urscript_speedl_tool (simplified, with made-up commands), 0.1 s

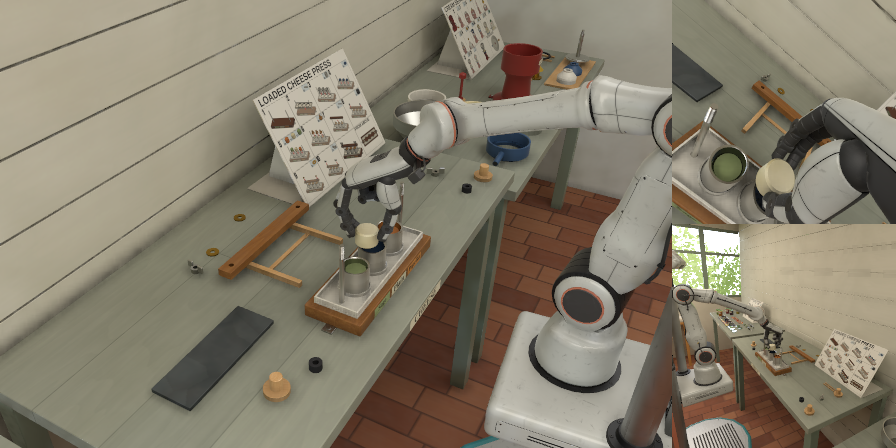R 65 795 1149, -2 100 0, -92 -1 40, 41, tips 22 34 177, 35 97 178, 9 96 178, -14 60 80, -31 59 72. Camera 1772, 0 56 83, 100 0 0

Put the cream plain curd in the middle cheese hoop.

speedl(in_tool([-0.020, -0.016, 0.005, -0.05, 0.06, 0.04]), a=5)
rq_move(206)
set_thumb([0.000, 0.000, 0.000])
set_index([0.000, 0.000, 0.000])
set_middle([0.000, 0.000, 0.000])
set_ring([0.000, 0.000, 0.000])
set_little([0.000, 0.000, 0.000])
